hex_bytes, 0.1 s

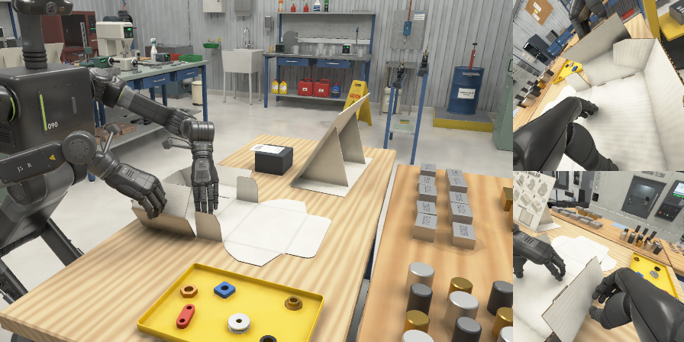R -253 441 897, 15 93 35, 97 -6 -25, 11, tips 15 33 124, 21 59 125, 4 60 125, -13 61 122, -28 63 109. L -161 523 1066, 2 100 -3, -15 3 99, 96, tips 15 11 123, 21 -105 125, 4 -104 125, -13 -104 122, -28 -103 103. Base. Camera 538, 0 36 93, 100 -1 0

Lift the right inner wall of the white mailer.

88F810821800800800DEE80080080080980E8128008008008008008008008008008008057FF800800800000800800800800800800800800800800800800800800800800800800
